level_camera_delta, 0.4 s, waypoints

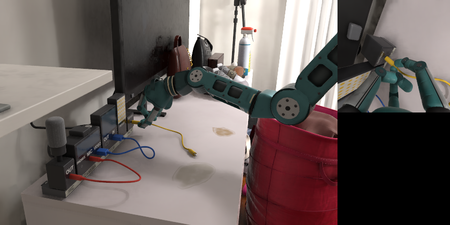R -91 357 925, -54 83 17, 79 56 -24, 16, tips 0 28 104, 9 5 148, -9 5 148. Base. Camera 405, 0 33 94, 100 0 0

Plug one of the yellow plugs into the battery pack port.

R484498504500500501484t500500500i489493493m511493493 B500500500
